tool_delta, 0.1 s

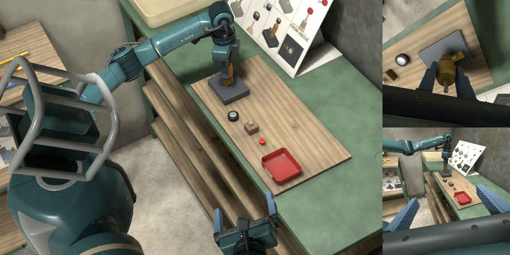R -19 1166 791, -4 20 98, 95 -30 10, 110. L -46 1327 1397, 0 100 0, 25 0 97, 33. Base. Camera 2277, -9 75 66, 99 11 0

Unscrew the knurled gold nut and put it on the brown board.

R500500500 L501501500500500475468 B500500500
